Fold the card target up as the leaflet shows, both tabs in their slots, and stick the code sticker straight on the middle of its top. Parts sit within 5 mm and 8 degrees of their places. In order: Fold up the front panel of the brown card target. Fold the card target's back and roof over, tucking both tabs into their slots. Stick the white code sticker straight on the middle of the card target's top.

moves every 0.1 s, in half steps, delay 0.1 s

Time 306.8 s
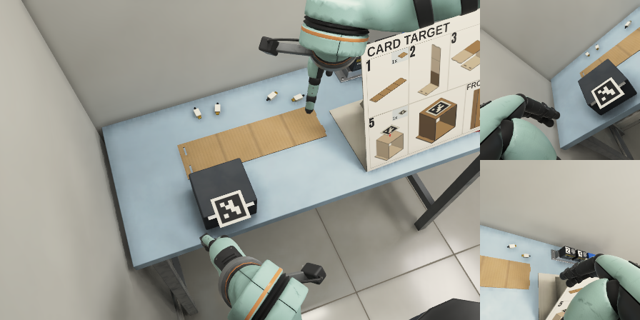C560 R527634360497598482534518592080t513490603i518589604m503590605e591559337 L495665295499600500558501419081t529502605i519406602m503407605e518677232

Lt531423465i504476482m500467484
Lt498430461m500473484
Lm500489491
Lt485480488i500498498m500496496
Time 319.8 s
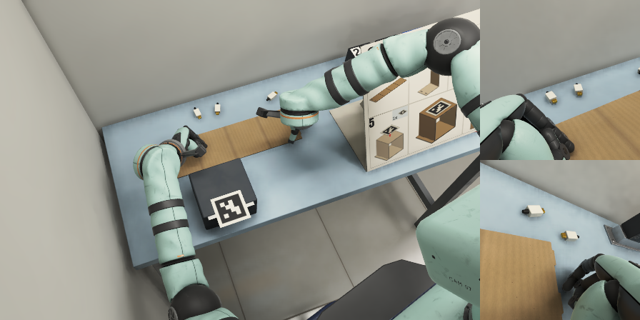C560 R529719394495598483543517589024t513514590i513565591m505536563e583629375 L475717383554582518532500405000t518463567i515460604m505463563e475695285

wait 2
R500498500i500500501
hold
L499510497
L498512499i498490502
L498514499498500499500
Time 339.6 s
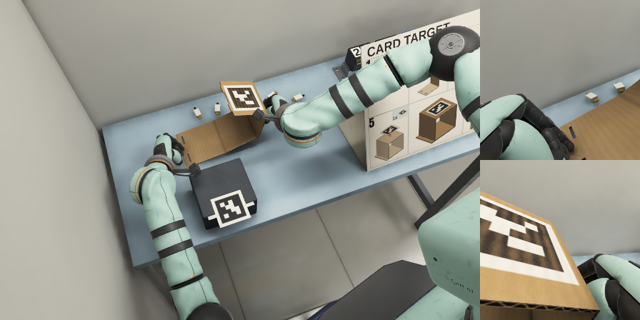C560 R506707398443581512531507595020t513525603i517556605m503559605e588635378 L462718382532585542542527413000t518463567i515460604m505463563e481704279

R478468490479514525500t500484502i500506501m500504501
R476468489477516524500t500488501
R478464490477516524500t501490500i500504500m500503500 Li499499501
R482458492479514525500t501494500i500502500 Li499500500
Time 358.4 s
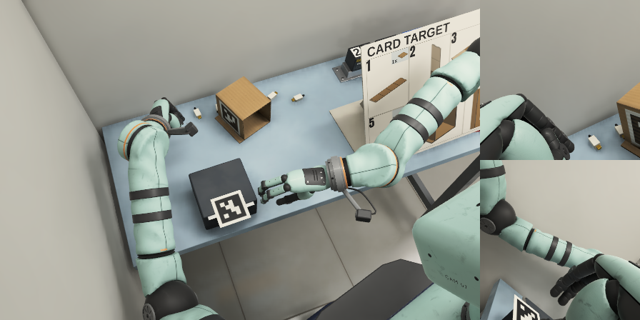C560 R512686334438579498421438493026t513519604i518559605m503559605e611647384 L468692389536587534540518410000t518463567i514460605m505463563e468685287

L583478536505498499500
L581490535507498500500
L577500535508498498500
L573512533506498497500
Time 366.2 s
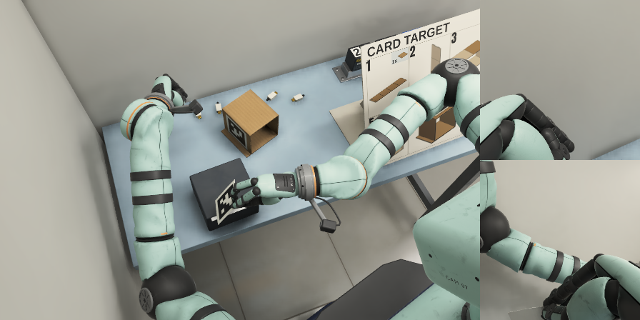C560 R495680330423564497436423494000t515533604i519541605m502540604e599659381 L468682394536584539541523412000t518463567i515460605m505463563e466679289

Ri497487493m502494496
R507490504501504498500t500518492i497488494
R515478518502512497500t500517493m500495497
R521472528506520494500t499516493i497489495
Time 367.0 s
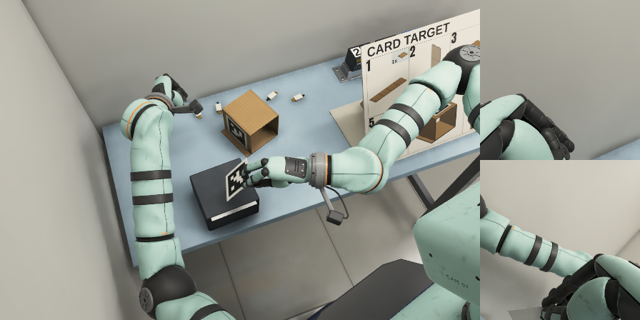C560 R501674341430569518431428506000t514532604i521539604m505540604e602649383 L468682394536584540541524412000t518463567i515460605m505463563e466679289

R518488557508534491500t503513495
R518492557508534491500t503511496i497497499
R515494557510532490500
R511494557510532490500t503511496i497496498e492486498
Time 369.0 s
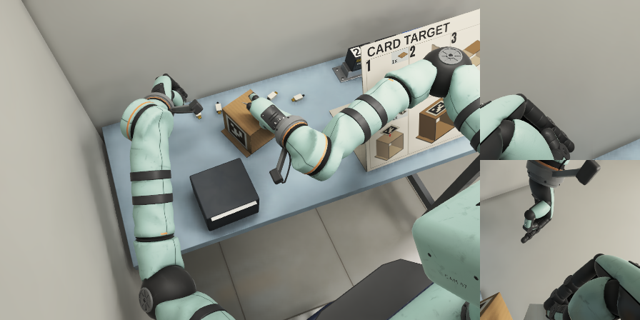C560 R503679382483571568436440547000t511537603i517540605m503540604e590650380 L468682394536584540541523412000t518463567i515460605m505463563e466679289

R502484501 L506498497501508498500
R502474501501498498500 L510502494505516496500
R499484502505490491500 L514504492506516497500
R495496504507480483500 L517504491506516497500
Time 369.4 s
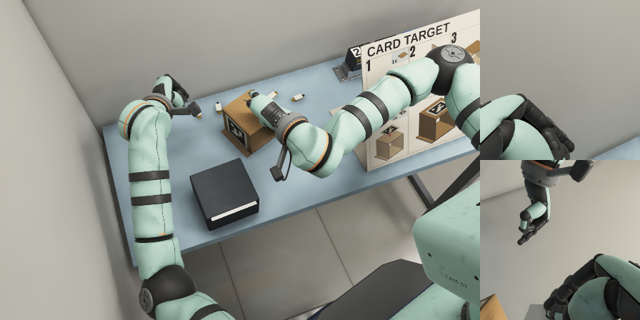C560 R503676382483571568434441546000t511537603i517540605m503540604e591647381 L469682393541583538535525410000t518463567i515460605m505463563e466681288

R496502507508476482500 L519504490506518494500
R495504509508476482500e519468504 L521506491505518496500
R495506509509476480500e515468502 L520506493505518496500
R495506504509476480500e509476501 L520504493505518496500
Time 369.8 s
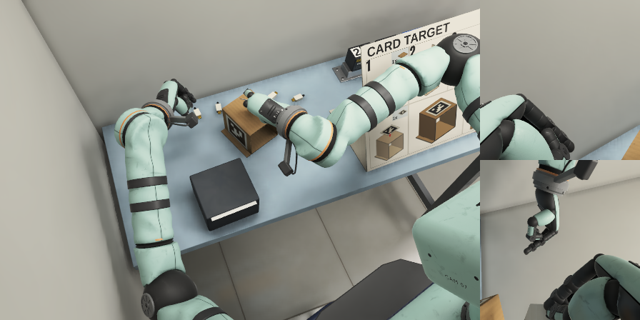C560 R502677384481569570419449529000t511537603i517540605m503540604e595641381 L473684391548580536524528407000t518463567i515460605m505463563e467682288

R495510504508476479500 L520506493505518496500
R495510504508476479500 L519504495507518495500
R497506505508476482500 L520504498507518495500
R497508505507476481500 L522506499505518496500
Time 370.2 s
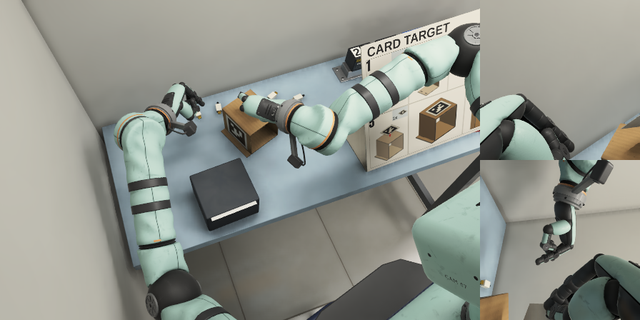C560 R500680386479567571408462510000t511537603i517540605m503540605e598636382 L477686390556577532511532406000t518463567i515460605m505463563e469684289

R498508503508476479500 L522502501505518496500
R500510504509476480500 L520502502505518496500
R498510503508476482500e500476496 L520504505505516496500
R497508501507476481500 L518502508506516497500
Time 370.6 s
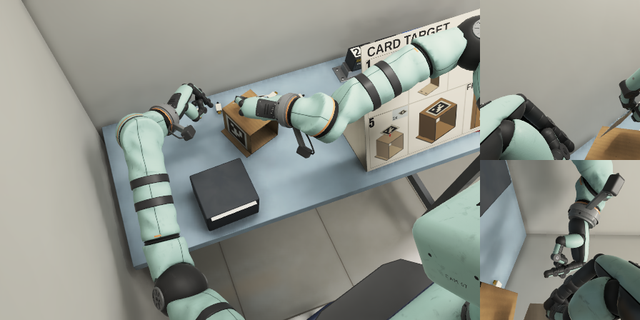C560 R500683387476566571403477490000t511537603i517540605m503540605e599631381 L482687390562573527499535406000t518463567i515460605m505463563e472683292

R499506502508476479500 L515502506506518497500
R501504503508478482500 L511502504505516496500
R502500501504486489500 L506498501502510497500
hold
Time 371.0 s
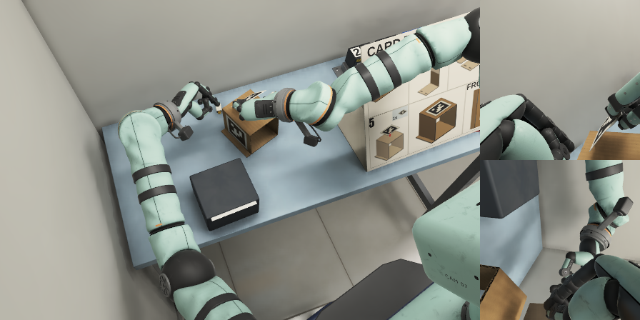C560 R499684389473565571404491472000t511537603i517540605m503541605e598626380 L484688392568570522489539408000t518463567i515460605m505463563e474679297

hold
hold
hold
R501498498
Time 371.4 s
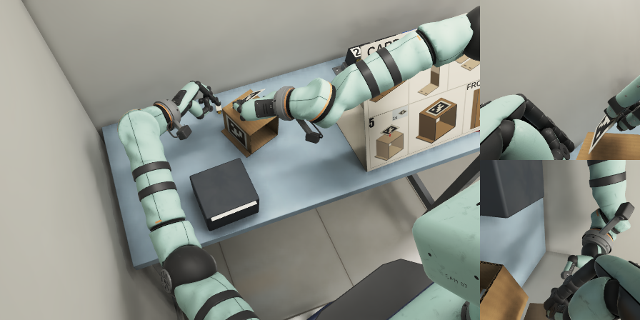C560 R499684388473566571404492471000t511537603i517540605m503541605e598626380 L484688392568570521489539408000t518463567i515460605m505463563e474679297

L500498496
hold
L500496496
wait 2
R501502498502502501500
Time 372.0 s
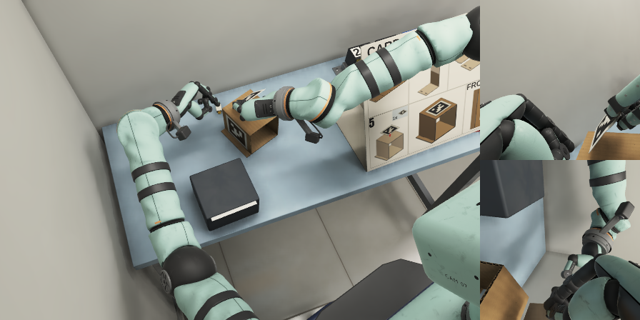C560 R499684388474566571404492472000t511537603i517540605m503541605e598626380 L484688391568570521489539408000t518463567i515460605m505463563e474679297

R500508500504504500500
R498510499
R499508497
R502504497
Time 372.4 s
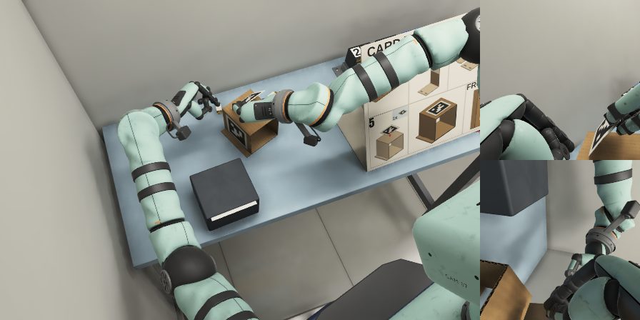C560 R499687389475564572404493473000t511537603i517540605m503541605e597629380 L484688391568570521489539408000t518463567i515460605m505463563e474679297

R505504496 L504496498
R506506494 L512496500
R507508492 L520498502502500501500
R507510492 L525502505
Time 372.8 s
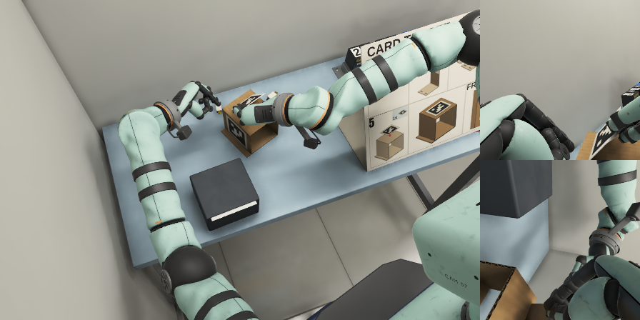C560 R500689388475564572404493473000t511537603i517540605m503541605e597630381 L485688392568570521489539409000t518463567i515460605m505463563e475680297

R504512493 L529502505
R504512493 L529504505
R506512494 L527508506
R506510494 L519510504
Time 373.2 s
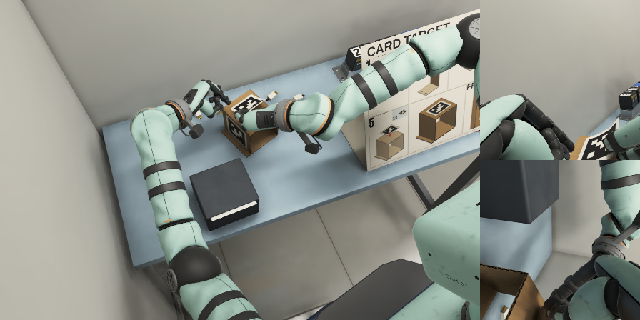C560 R500692387475564572404493473000t511537603i517540605m503541605e598633381 L491690394568570522488539409000t518463567i515460605m505463563e477682298

R505508496 L512510500
R504504498
L502500497
hold
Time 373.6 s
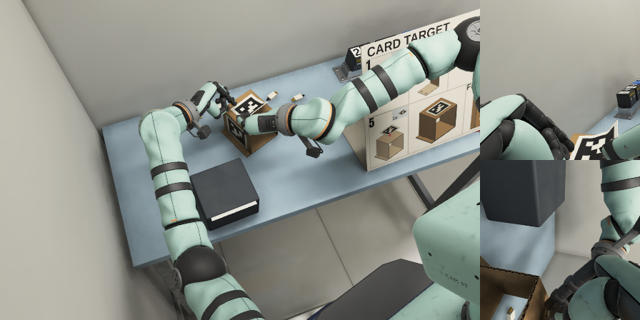C560 R501694387475564572404493473000t511537603i517540605m503541605e598634381 L493692394568570522488539409000t518463567i515460605m505463563e478683298

hold
R500496496502502501500
R500496496502504501500
R501498494500504500500
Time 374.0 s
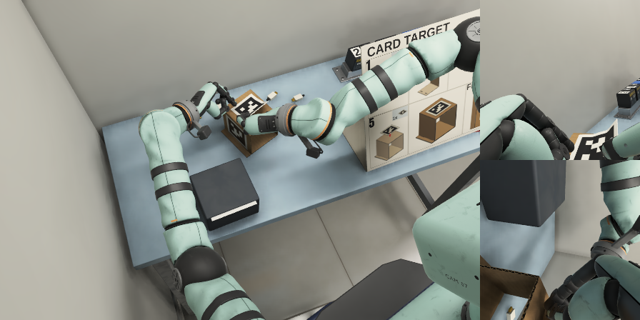C560 R501694386475564573404492474000t511537603i517540605m503541605e597635381 L493692394568570522488539409000t518463567i515460605m505463563e478683298

R501498494500504500500
hold
hold
L506502501
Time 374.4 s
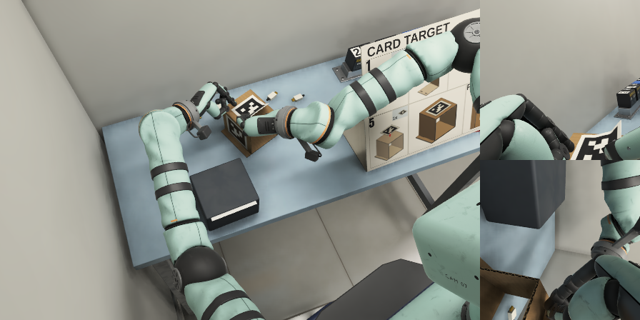C560 R501694386477564573403492476000t511537603i517540605m503541605e597635381 L493692394568570522488539409000t518463567i515460605m505463563e478683298

L511510504
L510514503
L509512501
L505508499
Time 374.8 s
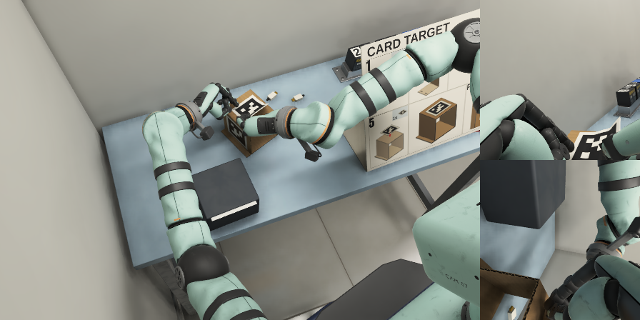C560 R501694386477564573403492476000t511537603i517540605m503541605e597635381 L494695396568570522489539409000t518463567i515460605m505463563e480683299

L502506497
L502504497
L502502497
hold
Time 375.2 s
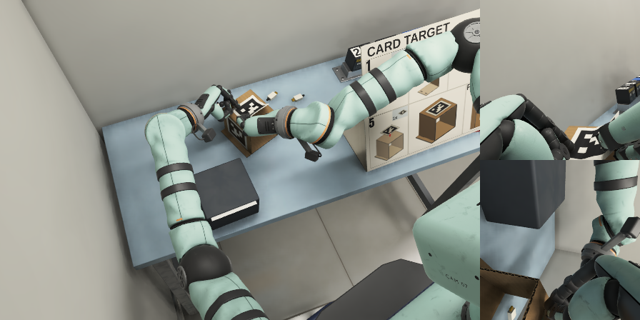C560 R501694386477564574403492476000t511537603i517540605m503541605e597635381 L495697396568570522489540409000t518463567i515459605m505463563e480683299

hold
R499496497t503509497i500494498m501498499
R497494498t503503499i500500499m501502499
Rt502496501i500507501m500506501
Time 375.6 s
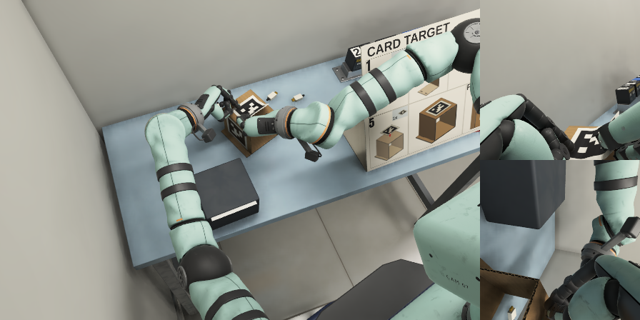C560 R501694386477564574403492476000t511537603i518540605m503541605e596635381 L495697396568570522489540409000t518463567i515459605m505463563e480683299

R499496497i500507501m500505500 Li499501500
R503498495t502494501i501511502m500507501
R508498491t502494501i500510501
R513498485t502494501i500509501
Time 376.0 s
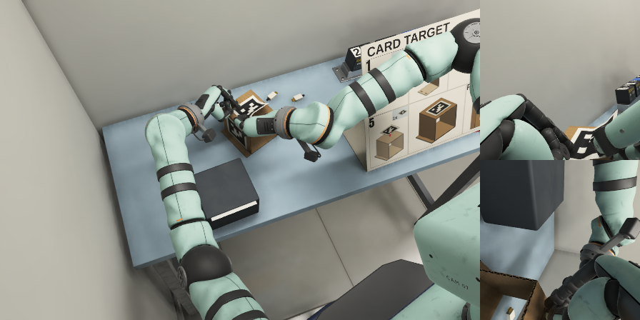C560 R501694385477564574403492476001t512532604i518545606m503547605e597635381 L495697396568570522489540409000t518463567i514460604m505463563e481683299

R516496480t501498500i500503499m500499500e504494500
R519492474t502497500i500503499m500501500
R521490471t502499500i500501498m500500499
R524484467t501496500i500504499m500504500 Li499498500
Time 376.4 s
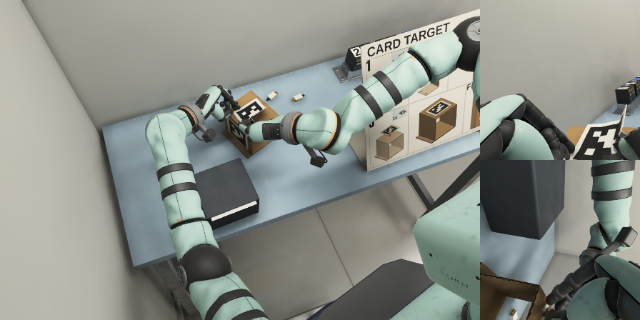C560 R505693380477564574403492476008t513528605i518549606m504549605e599634381 L495697396568570522488539409000t518463567i515461604m505463563e481683299

R524480467m500503500
R516484480t500497499
hold
Rt499499499
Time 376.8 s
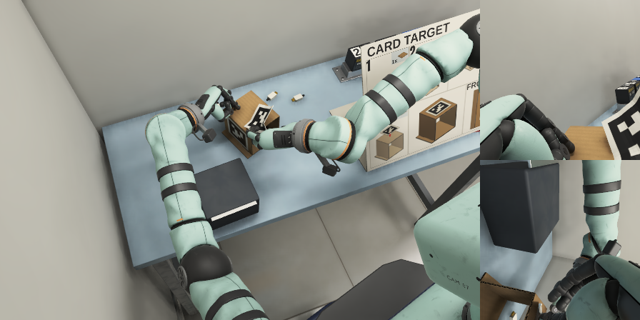C560 R509690375477564574403492476015t514525604i518552605m504552605e600632381 L495697396568570522488539409000t518463567i515461604m505463563e481683299

Rt499500500
R501496498499502502500
R499488502497510512500t499501501
R498480503495516520500
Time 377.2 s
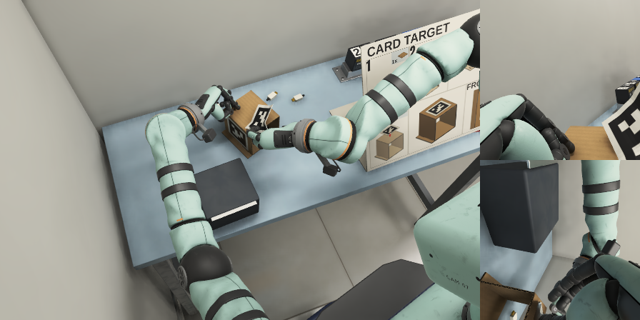C560 R509690375477564574403490478015t513524604i518552605m504552605e601633382 L495697396568570522488539409000t518463567i515461604m505463563e481683299

R499484502496512514500t500502500
Rt500502500
hold
hold
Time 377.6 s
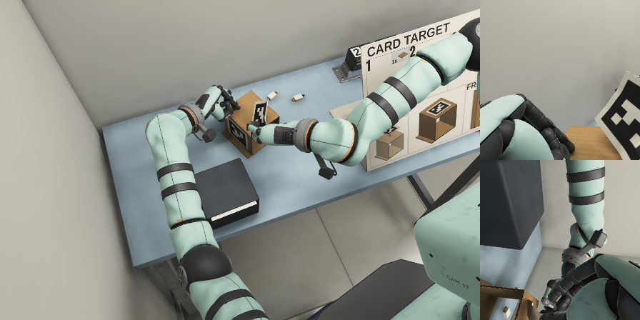C560 R508687376477563574403482485013t513526604i518552605m504552605e601635382 L495697396568570522488539409000t518463567i515461604m505463563e481683299

Rt500501500
Li499497501
hold
hold
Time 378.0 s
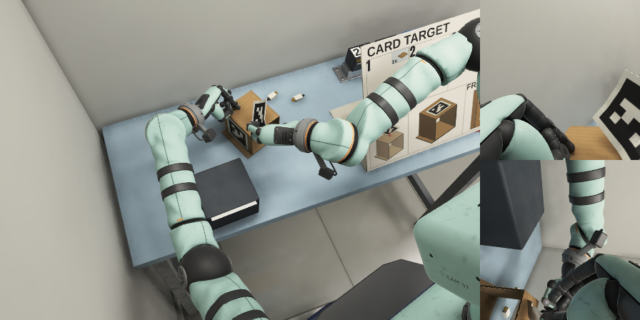C560 R508687376477563574403482485012t513527605i518552605m504552605e601635382 L495697396568570522489539409000t518463567i515461604m505463563e481683299

Li499496501
R500496500499500502500
R501482503497506510500e503498499 L501496498
R500462504496516519500t500499500 L501488498i499495501
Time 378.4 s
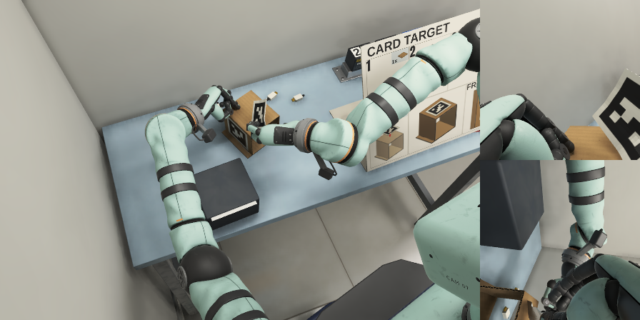C560 R508687376476563574403480486012t513527604i518552605m504552605e601635382 L495697396568570522489539409000t518463567i515460604m505463563e481683299

R500460504495520525500 L498474496498490503500
R498472503494522527500 L491460492493476508500i500498501
R495480504496522528500 L478454490491470508500i500499500
R495484504496522528500 L459454490492468507500i500501500
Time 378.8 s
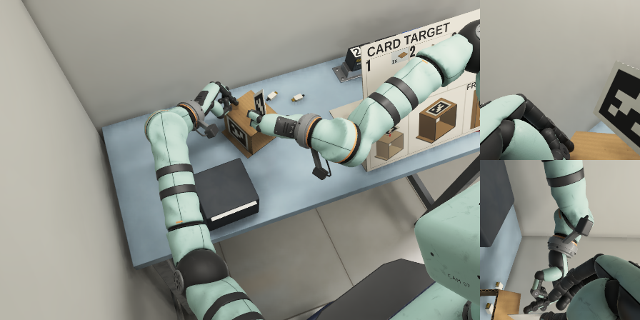C560 R508680378476562574407462502013t513526605i518552605m504552605e600639382 L493691396562574527498536407000t518463567i514459605m505463563e476684295

R495490504494520527500e484532500 L447462492492468507500
R495494504494520527500 L440470495490468506500
R496494507497522526500 L436474495489468507500
R495492509497522526500 L436478491491468508500
